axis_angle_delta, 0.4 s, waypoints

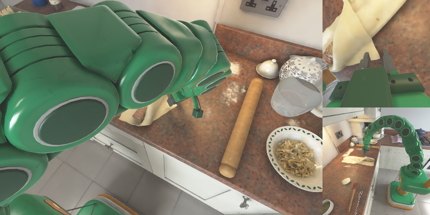R 683 -145 941, 11 37 -92, 85 -51 -10, 35. Camera 336 -289 1481, 46 28 -84, 48 -88 -3

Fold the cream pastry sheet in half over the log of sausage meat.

position: 0.0 0.0 -1.7; rotation: -0.44 -0.67 -0.60 0.2
